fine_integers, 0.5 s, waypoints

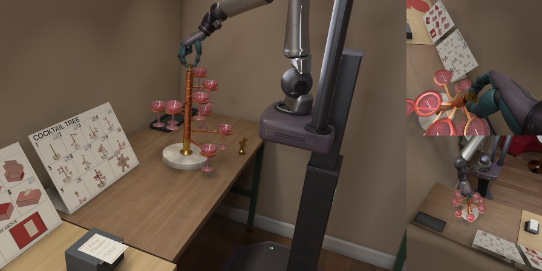R 504 11 446, 0 1 -100, 81 59 1, 23, tips 16 25 125, 24 62 126, 6 64 125, -10 43 56, -22 41 51. Base. Camera -151 1326 775, 37 -84 -41, -90 -42 6
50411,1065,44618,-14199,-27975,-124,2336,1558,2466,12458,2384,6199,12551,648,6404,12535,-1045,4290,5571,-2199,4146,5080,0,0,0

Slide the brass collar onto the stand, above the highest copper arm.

50418,1009,43959,-14206,-27972,-128,863,1651,4056,12064,2294,5429,12268,607,5714,12258,-1066,4317,5534,-2136,4155,5150,2,9,5
